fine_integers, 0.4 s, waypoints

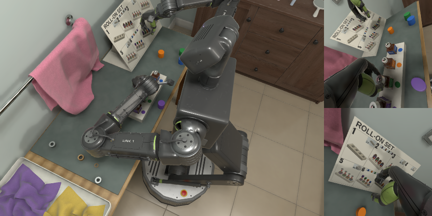R 351 -426 983, 0 1 -100, 91 -42 -1, 33, tips 15 23 124, 23 71 125, 6 71 125, -10 41 66, -21 39 60. L 285 -106 890, 7 4 -100, -50 87 0, 11, tips 15 -28 124, 17 -64 125, 7 -45 63, -10 -43 56, -22 -42 51. Base. Camera 95 491 1836, 7 -49 -87, -97 -25 6
35128,-42633,98262,-26444,-16848,-1,3287,1507,2289,12436,2342,7070,12506,634,7082,12499,-971,4062,6571,-2127,3919,5956,28477,-10583,88989,-7941,29545,355,1070,1522,-2836,12409,1724,-6356,12508,664,-4458,6256,-976,-4276,5614,-2177,-4164,5111,0,0,0

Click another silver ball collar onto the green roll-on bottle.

35127,-42636,98258,-26446,-16848,-12,3293,1519,2267,12440,2364,7036,12503,632,7109,12579,-970,4059,6546,-2108,3858,5927,28458,-10583,88475,-7947,29551,380,0,1819,-5147,11615,1926,-4152,11702,661,-4463,6252,-993,-4261,5599,-2147,-4163,5103,12,-1,1
